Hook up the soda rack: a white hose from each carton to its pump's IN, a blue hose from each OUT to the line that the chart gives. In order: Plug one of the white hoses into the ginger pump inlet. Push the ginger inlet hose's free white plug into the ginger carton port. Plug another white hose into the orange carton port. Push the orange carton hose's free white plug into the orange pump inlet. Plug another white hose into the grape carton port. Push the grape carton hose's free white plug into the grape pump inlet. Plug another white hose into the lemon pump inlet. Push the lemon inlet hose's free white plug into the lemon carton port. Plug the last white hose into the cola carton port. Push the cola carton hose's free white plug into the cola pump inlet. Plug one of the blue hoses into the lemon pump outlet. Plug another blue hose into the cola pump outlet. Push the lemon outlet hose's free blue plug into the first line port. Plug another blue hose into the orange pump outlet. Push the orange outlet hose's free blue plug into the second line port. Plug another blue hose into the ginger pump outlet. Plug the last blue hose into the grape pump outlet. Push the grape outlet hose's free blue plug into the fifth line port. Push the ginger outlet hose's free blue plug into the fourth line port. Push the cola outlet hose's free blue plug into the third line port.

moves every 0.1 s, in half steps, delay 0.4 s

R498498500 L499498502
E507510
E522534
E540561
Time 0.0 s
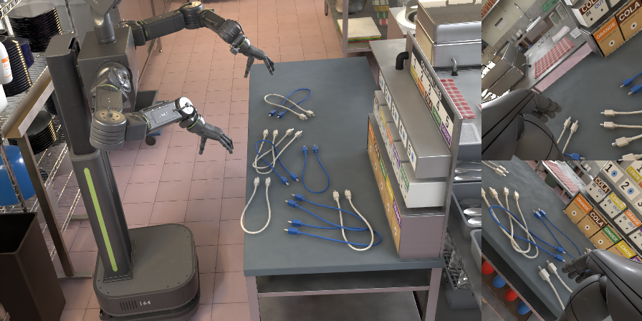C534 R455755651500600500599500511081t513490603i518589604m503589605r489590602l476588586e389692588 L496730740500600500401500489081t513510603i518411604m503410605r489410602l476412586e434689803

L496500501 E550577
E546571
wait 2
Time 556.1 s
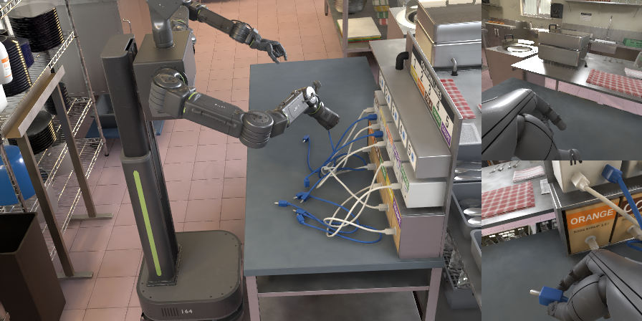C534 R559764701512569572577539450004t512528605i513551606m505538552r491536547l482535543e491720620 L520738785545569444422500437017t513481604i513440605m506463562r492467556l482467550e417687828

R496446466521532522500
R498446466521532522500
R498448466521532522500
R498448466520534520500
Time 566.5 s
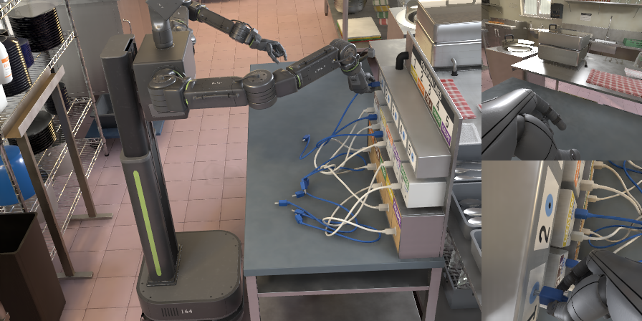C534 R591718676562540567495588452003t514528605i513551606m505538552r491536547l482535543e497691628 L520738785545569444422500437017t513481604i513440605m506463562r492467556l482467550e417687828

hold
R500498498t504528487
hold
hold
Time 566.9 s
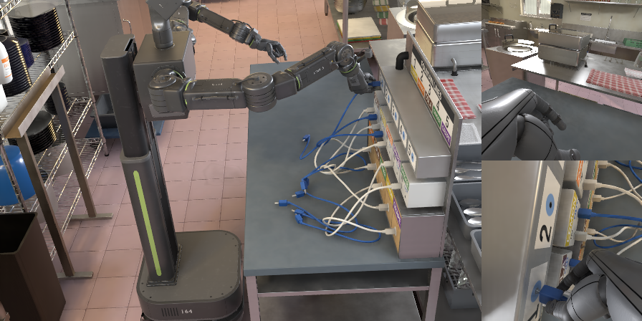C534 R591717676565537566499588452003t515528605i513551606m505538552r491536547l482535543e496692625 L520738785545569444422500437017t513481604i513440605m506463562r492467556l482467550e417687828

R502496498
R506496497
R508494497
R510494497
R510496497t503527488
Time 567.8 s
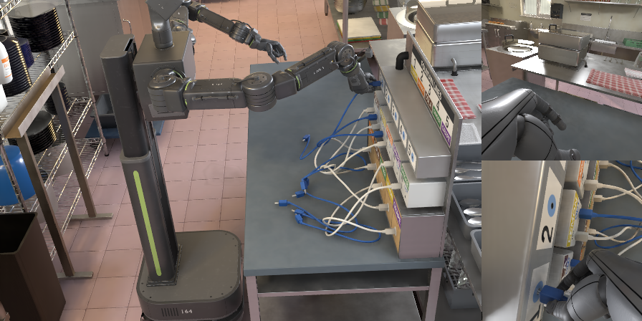C534 R591717676565537566499588452003t514529604i513552606m505538552r491536547l482535543e496692626 L519738785545569444422500437017t513481604i513440605m506463562r492467556l482467550e417687828

hold
R508496501
R510494501
R512494503
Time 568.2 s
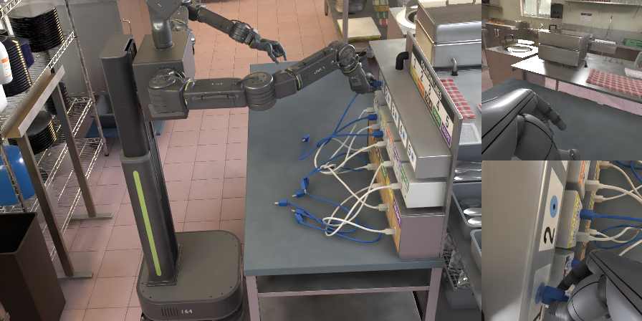C534 R592717676565537566499588452003t511530604i513553606m505538552r491536547l482535543e497692627 L519738785545569444422500437017t513481604i513440605m506463562r492467556l482467550e417687828

R512494503
R512496503
R508496503
R506496501500500498500
hold
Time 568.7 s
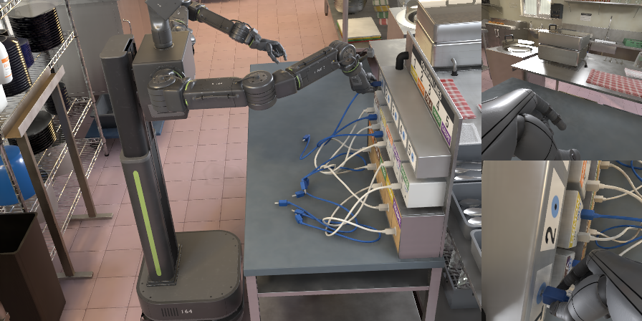C534 R593717676565537566499588452002t510530604i513553606m505538552r491536547l482535543e497691629 L519738785545569444422500437017t513481604i513440605m506463562r492467556l482467550e417687828

hold
hold
hold
hold
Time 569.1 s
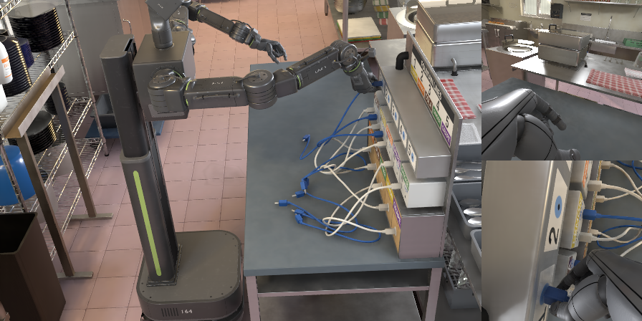C534 R594717676565537566499588452002t509530604i513553606m505538552r491536547l482535543e497691630 L519738785545569444422500437017t513481604i513440605m506463562r492467556l482467550e417687828

R498496502
R494498501t508526487
R490498499
R488500499
R488498499
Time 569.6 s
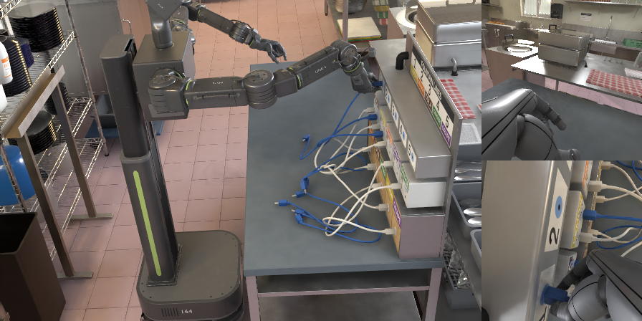C534 R594717676565537566499588452002t509530604i513553606m505538552r491536547l482535543e497691630 L519738785545569444422500437017t513481604i513440605m506463562r492467556l482467550e417687828

hold
hold
hold
hold
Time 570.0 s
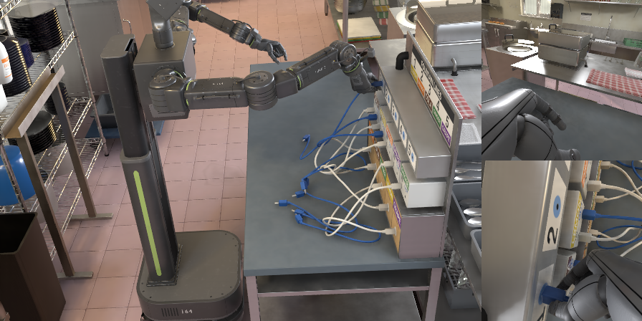C534 R593717676566537566499588452003t512530604i513553606m505538552r491536547l482535543e497691628 L520738785545569444422500437017t513481604i513440605m506463562r492467556l482467550e417687828

R496496498
hold
hold
hold
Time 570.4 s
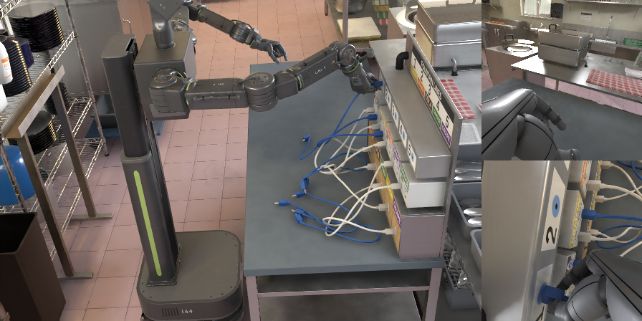C534 R593717676566537566499588452003t513530604i513553606m505538552r491536547l482535543e496692627 L520738785545569444422500437017t513481604i513440605m506463562r492467556l482467550e417687828

R496498498
hold
hold
hold
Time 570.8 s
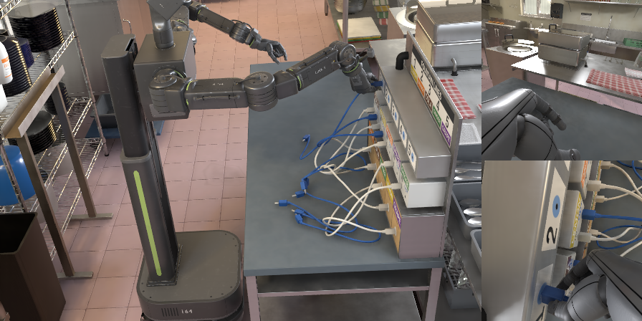C534 R593717676566537566499588452003t513530604i513553606m505538552r491536547l482535543e496692627 L520738785545569444422500437017t513481604i513440605m506463562r492467556l482467550e417687828

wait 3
Rt504527487i506468484
Rt503522491i505474489
R494500497t501509497i501489497
R492502497t501500500i501500500
Rt501499500i501501500
Rt500499500i500502500
R496500496t499499499i499502499
Rt499496499i499504499m500500501r500500501l500500501
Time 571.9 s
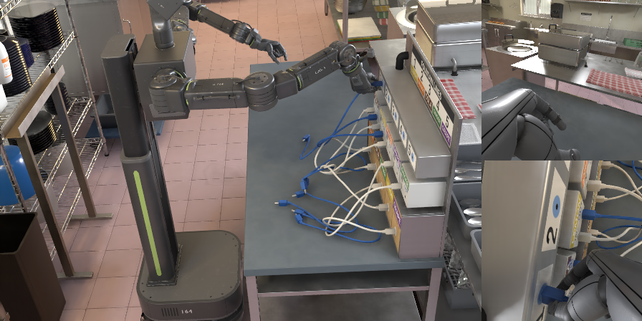C534 R593717676566537566499588452004t512529604i513553606m505538552r491536547l482535543e496692627 L520738785545569444422500437017t513481604i513440605m506463562r492467556l482467550e417687828

Rt499493499i500505499m500500502l500500502
Rt500494500i500503500m500499507r500499505l500499502
Rt500497501i500501500m500499507r500499503l501498504
Ri500499500m500499506l500499503
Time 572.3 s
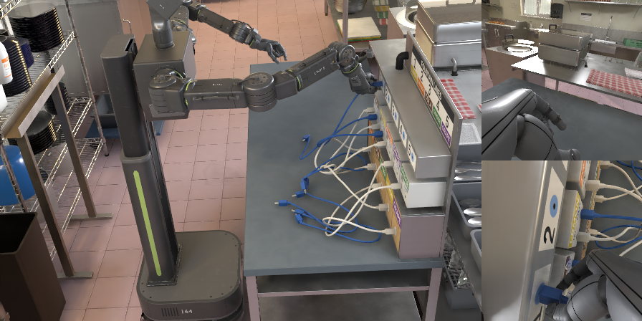C534 R592718676565537566499588452008t513526604i513555606m505538552r491536547l482535543e496692627 L520738785545569444422500437017t513481604i513440605m506463562r492467556l482467550e417687828

Rm500500504r500500502
R496498496t500501500m500500502l500500501
R483494490l500500501
R466490482r500500502l500500501
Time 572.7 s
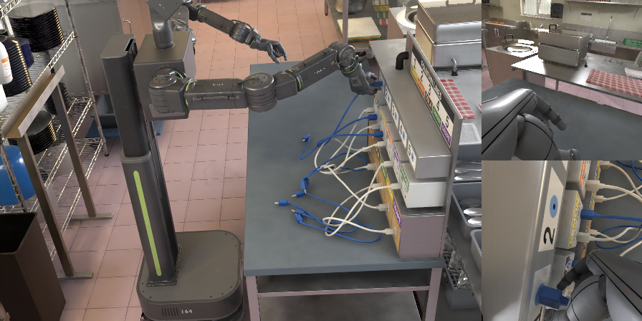C534 R592718676565537566499588452015t512520604i513559606m505536559r492535551l482533546e496692626 L520738785545569444422500437017t513481604i513440605m506463562r492467556l482467550e417687828

R441488475496496498500l500500501
R420488467491492495500r500499502l501499502
R411490460485488492500
R410490452479484488500
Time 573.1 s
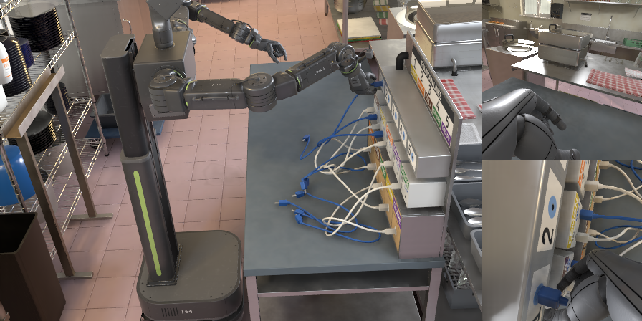C534 R590717675566537566499588452014t512521605i513559606m505536562r492534553l482533548e495692624 L520738785545569444422500437017t513481604i513440605m506463562r492467556l482467550e417687828

R413490448474480487500e448488415
R417488445472478485500
R421486443470476485500
R423486441470476485500t500499500
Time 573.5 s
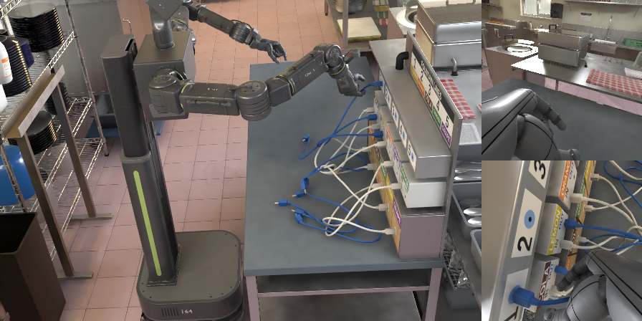C534 R580716670564538566504585447014t512521605i513559606m505536562r492534555l482532550e491692613 L520738785545569444422500437017t513481604i513440605m506463562r492467556l482467550e417687828

R424486438470476485500
R425488440470476485500
R424492438468476486500
R426494438468474484500
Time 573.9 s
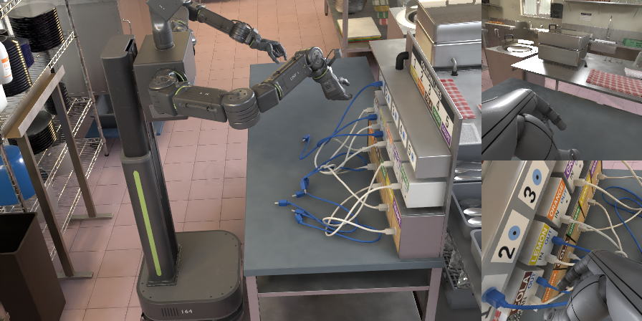C534 R567714662560543567517575436014t512521605i513559606m505536562r492533555l482532550e483690600 L520738785545569444422500437017t513481604i513440605m506463562r492467556l482467550e417688828

R424500436468474484500e421502441
R424506432468476484500
R423518428468476486500
R425526424470476485500
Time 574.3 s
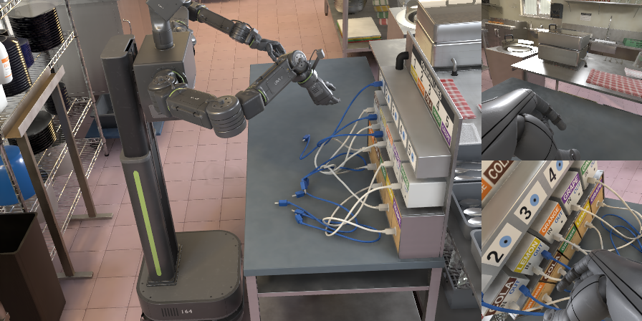C534 R555713653556549567532561428015t512520605i513559606m505536562r492533555l482532550e472690589 L520738785545569444422500437017t513481604i513440605m506463562r492467556l482467550e417688828

R426534420470476485500
R428536416470476483500
R430534414468476484500
R432532413468476484500
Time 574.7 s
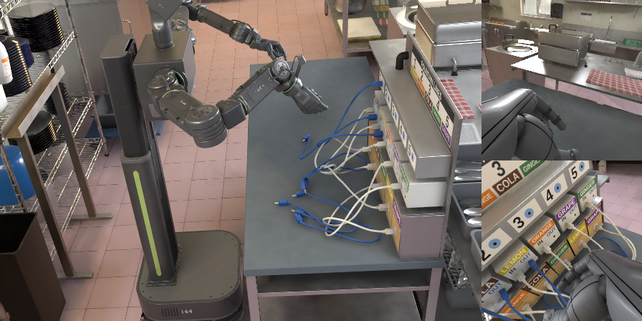C534 R543714642552556565547545424015t512520605i513559606m505536562r492533555l482532550e459691580 L520738785545569444422500437017t513481604i513440605m506463562r492467556l482467550e417687828

R432528413468476486500
R432528413470476485500
R434526417472478485500
R437526427474480487500e386514505
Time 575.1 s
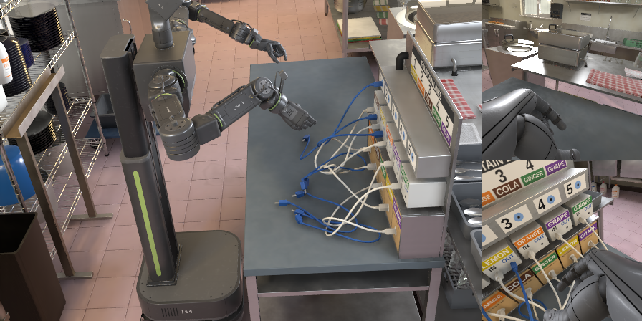C534 R532720628549562561560527425015t512520605i513559606m505536562r492533555l482532550e441695572 L520738785545569444422500437017t513481604i513440605m506463562r492467556l482467550e417687828

R449522440479484488500
R460516454485488492500
R476508471
R486504484496496496500
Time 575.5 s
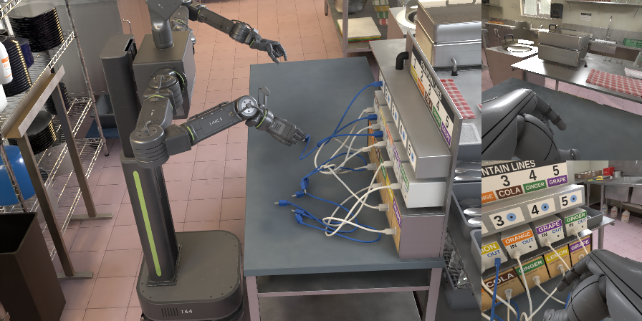C534 R522725615547568557571510430015t512520605i513559606m505536562r492533555l482532550e420697570 L520738785545569444422500437017t513481604i513440605m506463562r492467556l482467550e417687828

hold
R498500498498500500500
hold
hold
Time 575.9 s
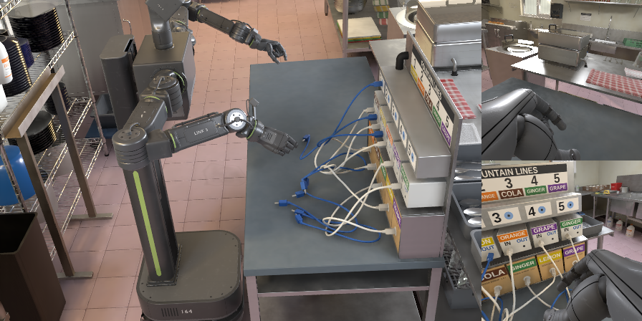C534 R516728607546570554576501434015t512520605i513559606m505536562r492533555l482532550e408699571 L520738785545569444422500437017t513481604i513440605m506463562r492467556l482467550e417688828

hold
hold
hold
hold
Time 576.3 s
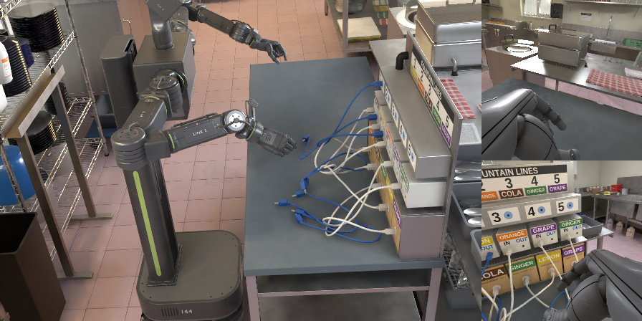C534 R516728607546571554576500435015t512520605i513559606m505536562r492533555l482532550e407699572 L520738785545569444422500437017t513481604i513440605m506463562r492467556l482467550e417688828

R496500502
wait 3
E501500
E516501
E542502
E568504
E577504
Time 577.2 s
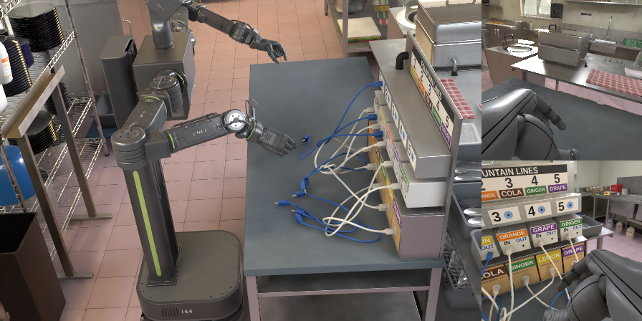C534 R515728607546571553576500435015t512520605i513559606m505536562r492533555l482532550e407699572 L520738785545569444422500437017t513481604i513440605m506463562r492467556l482467550e417688828

E561504
hold
hold
hold
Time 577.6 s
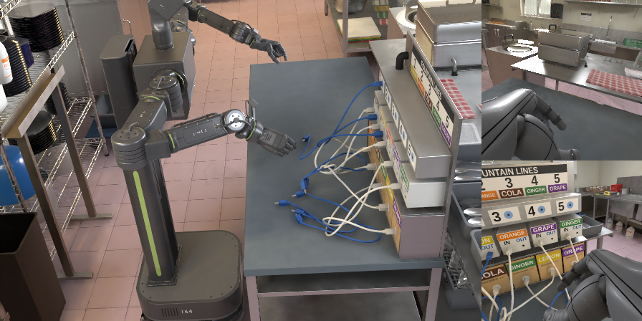C534 R515728607546571553576500435015t512520605i513559606m505536562r492533555l482532550e407699572 L520738785545569444422500437017t513481604i513440605m506463562r492467556l482467550e417688828

hold
hold
hold
hold
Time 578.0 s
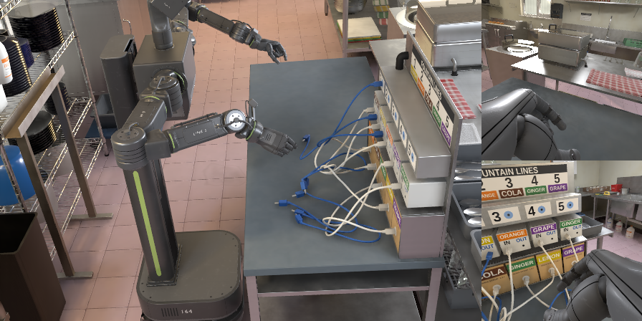C534 R515728607546571553576500435015t512520605i513559606m505536562r492533555l482532550e407699572 L520738785545569444422500437017t513481604i513440605m506463562r492467556l482467550e417688828

R498494500e500498500 L498494500e502492500
R498482500e500486500 L498482500e502480500
R498464500e500466500 L498464500e502462500
R498446500e500450500 L498446500e500448500
R498432500e500442500 L498430501e496438499
R498430500e500442500 L498430501e496438499
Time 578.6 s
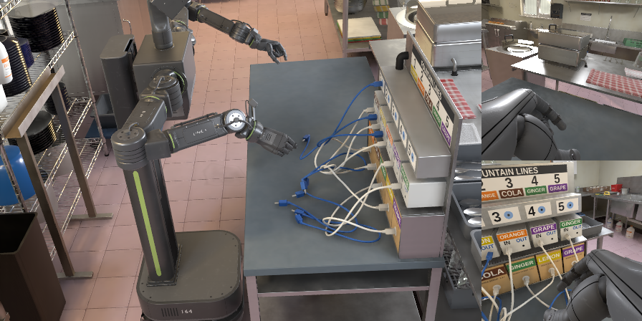C534 R515728607546571553576500435015t512520605i513559606m505536562r492533555l482532550e407699572 L520737785545569444422500437017t513481604i513440605m506463562r492467556l482467550e417688828

R498434501e500444500 L498434501e498440500
R498438501e500442500 L498440500e500442500
R498442501e500442500 L498442500e500442500
R498446500e500444500 L498446500e502446500
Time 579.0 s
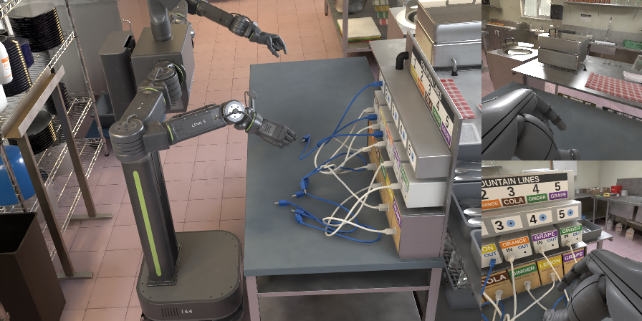C534 R516719607546571553576500435015t512520605i513559606m505536562r492533555l482532550e407692572 L520729785545569444422500437017t513481604i513440605m506463562r492467556l482467550e417681828

R498458500e500446500 L498458500e504450501
hold
hold
hold
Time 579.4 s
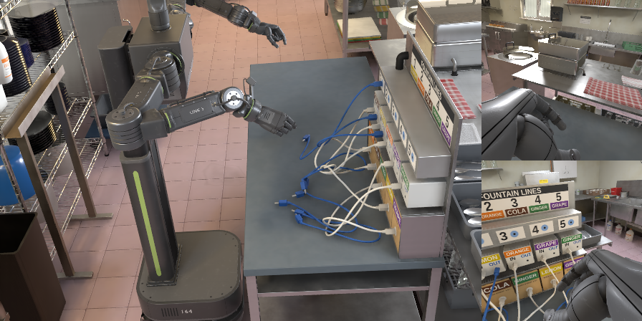C534 R515709607546571553576500435015t512520605i513559606m505536562r492533555l482532550e407683572 L520719785545569444422500437017t513481604i513440605m506463562r492467556l482467550e417671828

hold
hold
B500497500
B500491500
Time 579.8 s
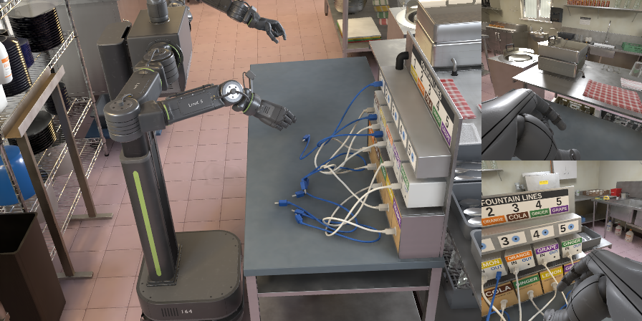C534 R516706607546571553576500435015t512520605i513559606m505536562r492533555l482532550e407676572 L520715785545569444422500437017t513481604i513440605m506463562r492467556l482467550e417665828

B500484500
B499476499
B499467499
B499460499
B500454500
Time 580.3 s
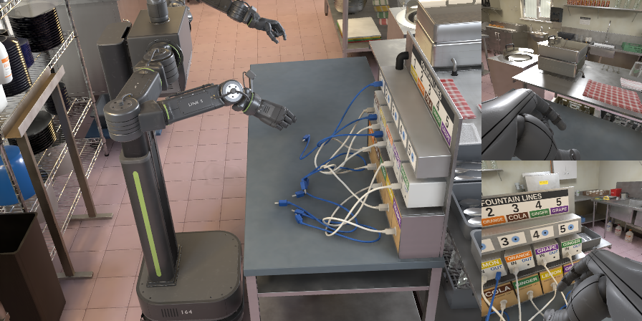C534 R516705607546571553576500435015t512520605i513559606m505536562r492533555l482532550e407676570 L520716784545569444422500437017t513481604i513440605m506463562r492467556l482467550e417665827

B500448499
B499443499
B499439499
B499435499
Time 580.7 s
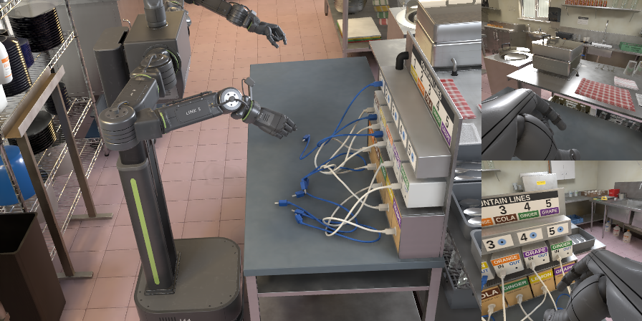C534 R515705593546571553575500434015t512520605i513559606m505536562r492533555l482532550e406676557 L519715771545569444422500438017t513481604i513440605m506463562r492467556l482467550e417665814

B499432499
B499431499
B499431499
B499432499
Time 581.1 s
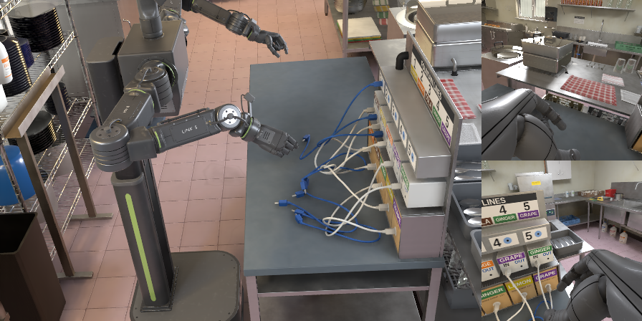C534 R514705566547571553575500434015t512520605i513559606m505536562r492533555l482532550e405676526 L519715743545569443422500438017t513481604i513440605m506463562r492467556l482467550e417665783

B499433499
B499435498
B499439498
B499443499
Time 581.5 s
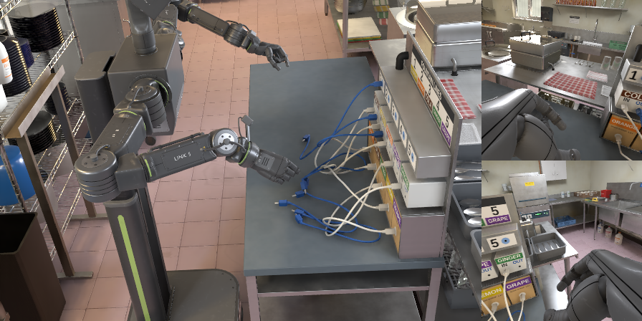C534 R512705535547571553575500434015t512520605i513559606m505536562r492533555l482532550e403676497 L518715713545569444422500438017t513481604i513440605m506463562r492467556l482467550e416665754

B499448500
B499454500
B499461499
B499468499
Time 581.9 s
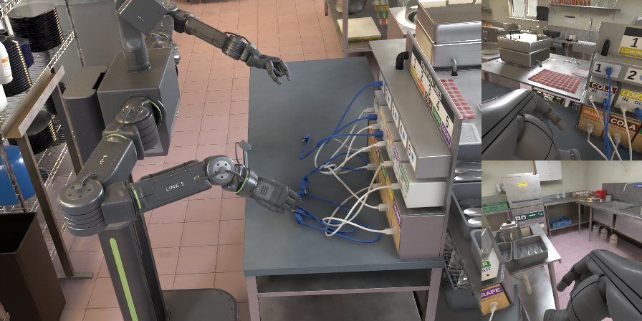C534 R511706508547571553575500434015t512520605i513559606m505536562r492533555l482532550e402676471 L517715686544569443421500438017t513481604i513440605m506463562r492467556l482467550e415665728

B500475499
B500483500
B500491500
hold
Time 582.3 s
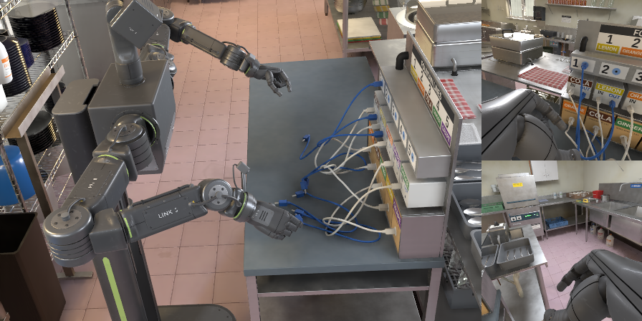C534 R510706491547571553575500434015t512520605i513559606m505536562r492533555l482532550e401676457 L516715668544569443421500438017t513481604i513440605m506463562r492467556l482467550e415665714

hold
hold
hold
hold
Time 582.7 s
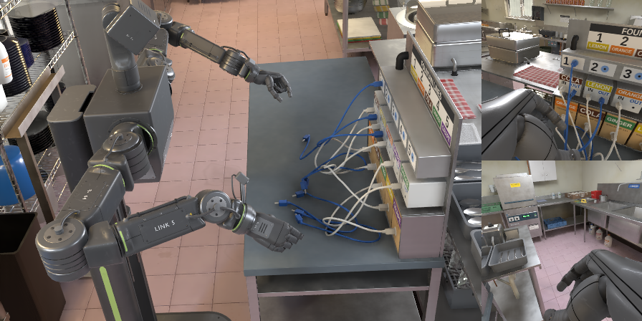C534 R509706483547571553575500434015t512520605i513559606m505536562r492533555l482532550e401676449 L516715660544570443421500438017t513481604i513440605m506463562r492467556l482467550e414665706

hold
hold
hold
L498500502
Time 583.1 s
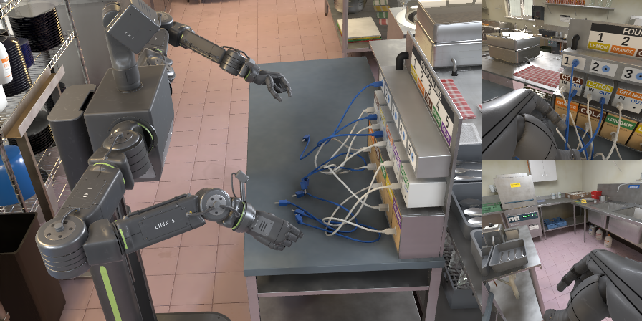C534 R509705484547571553575500433015t512520605i513559606m505536562r492533555l482532550e400676449 L516715661544569443421500438017t513481604i513440605m506463562r492467556l482467550e414665706

L497506495505504497500
L499516487511510496500
L496528481518516494500
L497540477524520491500
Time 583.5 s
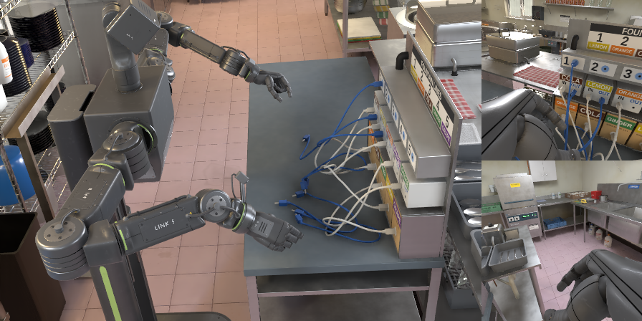C534 R509705483547571553575500433015t512520605i513559606m505536562r492533555l482532550e400676449 L516715661544569443421500438017t513481604i513440605m506463562r492467556l482467550e415665706

L495546474529524490500
L496550472531526488500
L496550471533528489500
L496550471533528489500
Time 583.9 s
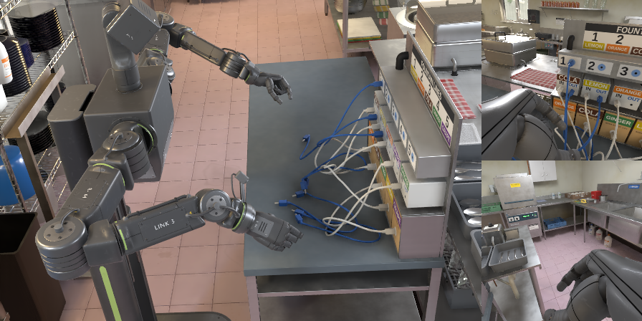C534 R509705483547571553575500433015t512520605i513559606m505536562r492533555l482532550e400676449 L516718659543572445418505443017t513481604i513440605m506463562r492467556l482467550e416667706

L497550469531528488500
L497550469532526486500
L497550469532526486500
L497550469531526488500t500499500
